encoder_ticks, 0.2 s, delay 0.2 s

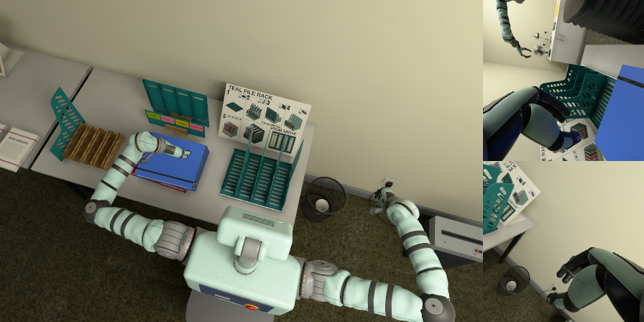R joints 38 125 -39 123 112 -45 41, 394 -419 385, 0 0 -100, 100 0 0, 27, tips 12 20 105, 18 59 105, 3 59 105. L joints 2 78 6 106 -81 75 63, 416 370 292, 51 -13 -85, 9 99 -10, 26, tips 13 -20 105, 18 -59 105, 3 -59 106. Torso joints 301. Base. Camera -137 20 1523, 43 7 -90, 27 -96 5
2483,3474,1605,3449,3318,1531,2510,27,12,20,105,18,59,105,3,59,105,2073,2931,2121,3255,1123,2903,2760,26,13,-20,105,18,-59,105,3,-59,106,301,0,0,2048

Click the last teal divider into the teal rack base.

2483,3475,1606,3450,3319,1530,2510,27,12,19,105,18,59,106,4,59,106,2031,2950,2165,3211,1154,2940,2702,27,13,-19,105,18,-59,105,4,-59,106,300,0,0,2048
